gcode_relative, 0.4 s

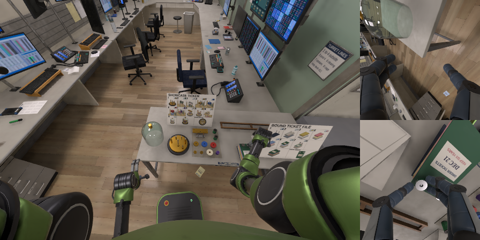R 450 -601 82, -2 4 -100, -53 85 5, 25, tips 0 -22 145, 12 20 147, -12 21 146. L 326 241 146, 70 7 -71, -71 -6 -70, 98, tips 0 58 145, 12 -57 146, -12 -57 147. Base. Camera 104 -8 959, 58 -5 -81, -9 -100 0

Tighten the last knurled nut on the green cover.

T1 G91 G1 X-1.7 Y-0.4 Z-0.3 A0.1 B0.0 C-25.4 S10.5
T1 M100 (thumb) 0.0 7.4 -3.3
T1 M100 (index) 0.0 -5.9 -3.1
T1 M100 (middle) 0.0 -5.4 -2.2
T2 G91 G1 X0.0 Y0.0 Z0.0 A0.0 B0.0 C0.0 S98.6
